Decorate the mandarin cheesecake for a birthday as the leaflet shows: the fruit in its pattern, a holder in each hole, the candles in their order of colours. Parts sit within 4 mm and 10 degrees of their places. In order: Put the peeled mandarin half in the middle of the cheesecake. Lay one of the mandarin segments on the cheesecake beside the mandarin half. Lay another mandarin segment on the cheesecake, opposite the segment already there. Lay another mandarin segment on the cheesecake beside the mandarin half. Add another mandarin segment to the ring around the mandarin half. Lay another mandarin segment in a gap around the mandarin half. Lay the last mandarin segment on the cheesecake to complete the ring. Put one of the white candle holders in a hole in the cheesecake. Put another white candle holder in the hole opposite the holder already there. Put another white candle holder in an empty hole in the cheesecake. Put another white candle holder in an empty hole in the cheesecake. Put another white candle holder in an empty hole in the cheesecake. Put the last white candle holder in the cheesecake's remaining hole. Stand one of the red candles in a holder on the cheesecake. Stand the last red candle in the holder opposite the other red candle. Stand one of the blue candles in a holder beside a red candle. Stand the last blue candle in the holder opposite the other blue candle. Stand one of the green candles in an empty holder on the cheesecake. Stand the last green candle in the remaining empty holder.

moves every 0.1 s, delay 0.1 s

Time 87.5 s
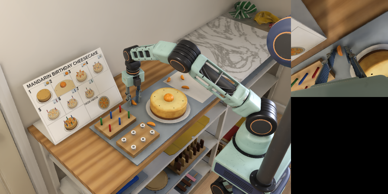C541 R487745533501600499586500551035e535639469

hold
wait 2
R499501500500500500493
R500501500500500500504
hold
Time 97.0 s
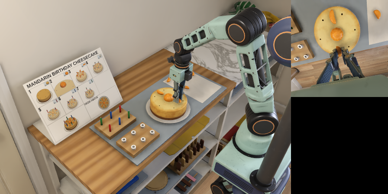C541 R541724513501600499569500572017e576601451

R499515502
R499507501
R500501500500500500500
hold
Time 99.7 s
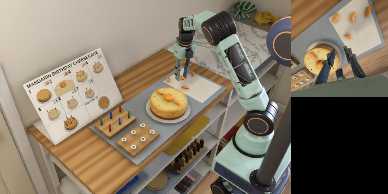C541 R549719555501600498588500547037e562616475

R509502548501513500500
R510503546501512501500
R510507545501512501500e501531535
R508518538501511500500
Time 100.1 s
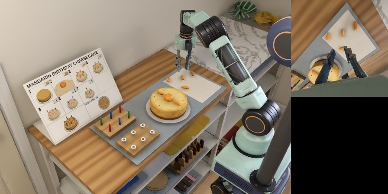C541 R553720576501600498596500529037e560628492

R506529528501509500500
R503536515501507501500
R501538505501506501500
R499534500
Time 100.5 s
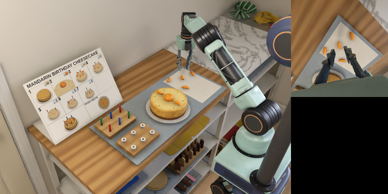C541 R556731588501600498599500515037e561641503

R499528499
R500519500
R500513499
R500507499
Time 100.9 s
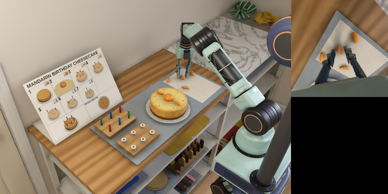C541 R556744588500600498599500512037e559645506

hold
hold
R499501500500500500476
hold
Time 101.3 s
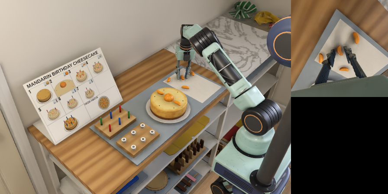C541 R556745588500600498599500512037e559646506

hold
hold
hold
hold
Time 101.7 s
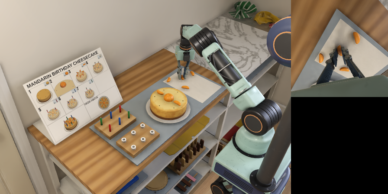C541 R556746588500600498599500512017e559646506

R501500500500500500493
R501500500500500500504
hold
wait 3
R499491501
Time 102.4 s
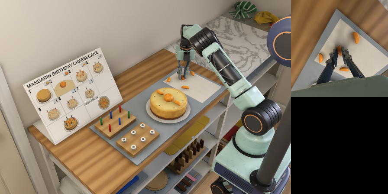C541 R556746588500600498599500512017e559646506

R499480501
R500467500500501500500
R500458498500503500500e501485491
R499454496500504500500
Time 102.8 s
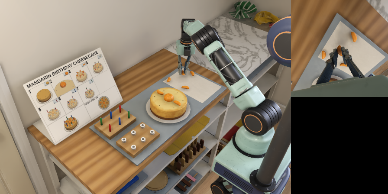C541 R556735588500600499599500511017e560642504

R497458490499505499500
R492471477499507499500
R485484464500508500500
R481494457500508500500
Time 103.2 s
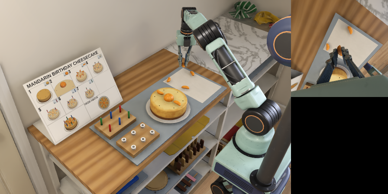C541 R554720581500600499600500502017e560633497

R480498456499508499500
R481500456499508499500e489484464
R480500455499508500500e491484463
R481500455499507500500e495485465
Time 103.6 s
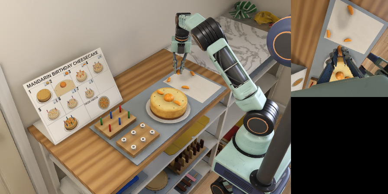C541 R545719562500600499599500490017e555623480

R481501457499507500500e497487466
R482507460499506500500
R485512465499504499500
R491518477499502500500
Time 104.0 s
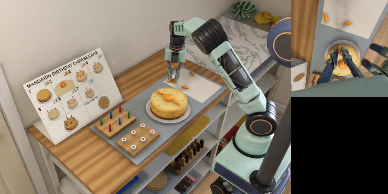C541 R537721543500600499598500480017e553617465

R495521488500501500500
R498518494500501500500
R499512497
R500505499
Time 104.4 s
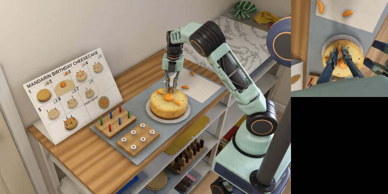C541 R535729538500600499598499478017e551618462

R500502500
hold
hold
R500501500500500500514
hold
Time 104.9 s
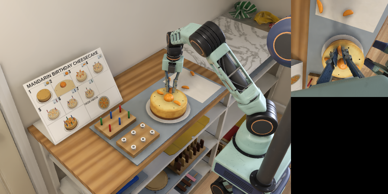C541 R535729538500600499598500478017e551618462

hold
R500502500
hold
hold
R500493500
